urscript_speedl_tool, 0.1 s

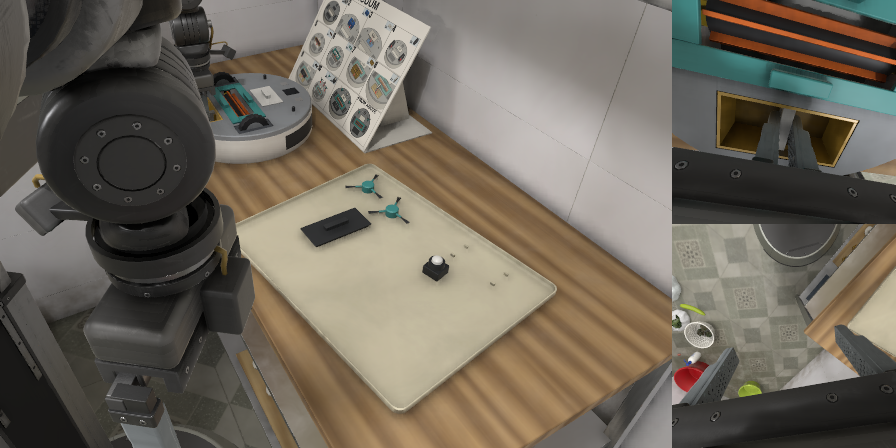R -96 332 221, 0 100 0, 16 0 99, 110. L -305 611 1113, 0 100 -1, 44 -1 -90, 11. Base. Camera 668, 0 64 76, 100 0 0

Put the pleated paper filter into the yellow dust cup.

speedl(in_tool([0.000, 0.000, 0.000, 0.00, 0.00, 0.00]), a=5) # right
rq_move(0) # right
speedl(in_tool([0.000, 0.000, 0.000, 0.00, 0.00, 0.00]), a=5) # left
rq_move(255) # left
set_base([0.000, 0.000, 0.00])
